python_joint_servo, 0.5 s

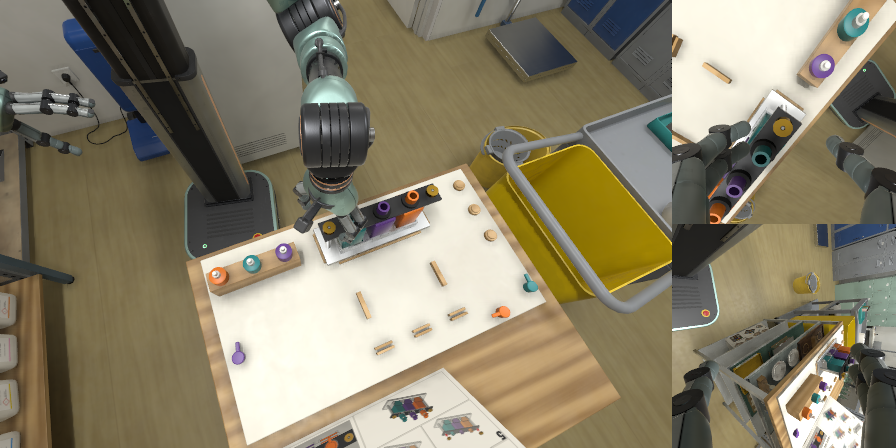R joints -42 8 136 55 -90 -83, 188 -76 196, -3 76 -65, 1 65 76, 126, tips 0 -75 146, 12 74 147, -12 74 147. L joints 8 29 103 30 -109 51, 446 373 184, 0 0 -100, -71 -70 0, 76, tips 0 51 146, 12 -41 147, -12 -42 147. Torso joints 945. Base. Camera 660 321 692, -37 11 -92, 18 98 5
right.servo_j([-0.735, 0.141, 2.374, 0.962, -1.568, -1.447])
right.gripper.move(0.126)
right.move_thumb(0.000, -0.075, 0.146)
right.move_index(0.012, 0.074, 0.147)
right.move_middle(-0.012, 0.074, 0.147)
left.servo_j([0.138, 0.498, 1.797, 0.520, -1.906, 0.894])
left.gripper.move(0.076)
left.move_thumb(0.000, 0.051, 0.146)
left.move_index(0.012, -0.041, 0.147)
left.move_middle(-0.012, -0.042, 0.147)
torso.move(0.945)
base.move(0.000, 0.000, 0.000)

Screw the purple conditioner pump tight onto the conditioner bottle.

right.servo_j([-0.735, 0.137, 2.374, 0.959, -1.570, -1.449])
left.servo_j([0.176, 0.135, 1.720, 0.139, -1.898, 1.256])
left.gripper.move(0.048)
left.move_thumb(0.000, 0.033, 0.146)
left.move_index(0.012, -0.030, 0.147)
left.move_middle(-0.012, -0.030, 0.147)
